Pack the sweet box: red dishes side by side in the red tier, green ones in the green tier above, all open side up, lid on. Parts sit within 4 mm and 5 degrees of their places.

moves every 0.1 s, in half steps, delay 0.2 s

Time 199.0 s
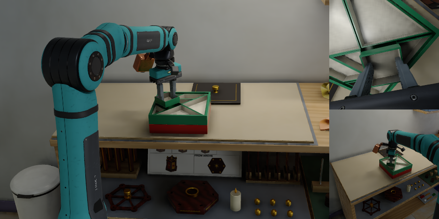C526 R493664610500600500420500440042

R501500499500502500500
R501504499
R501506499
R501506499
R500504497
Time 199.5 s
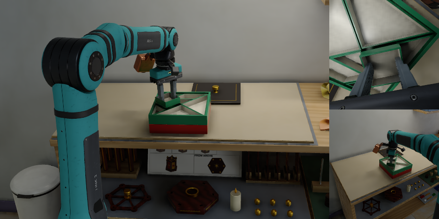C526 R493665610500600500419500441042

hold
R499500499
hold
hold
hold
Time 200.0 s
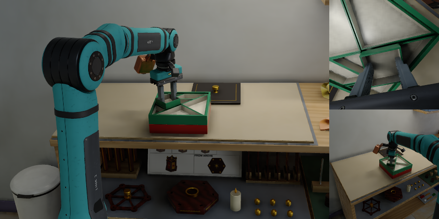C526 R493666611500600500419500441042

R501496499
R503498500
hold
R501500499
R500502497
R500504497
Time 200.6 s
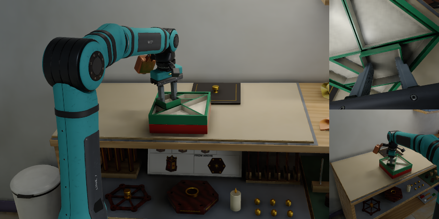C526 R493666611500600500419500441042

R499508499
R499510499
R499510499
R500510497
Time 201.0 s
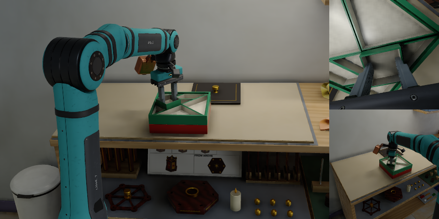C526 R494667611500600500419500441042

hold
hold
hold
R499498499
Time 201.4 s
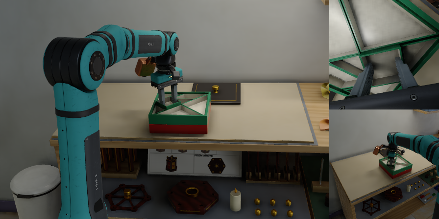C526 R494669611500600500419500441042

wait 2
R499498499
R499500499
R499504499
R499506499
R497508500
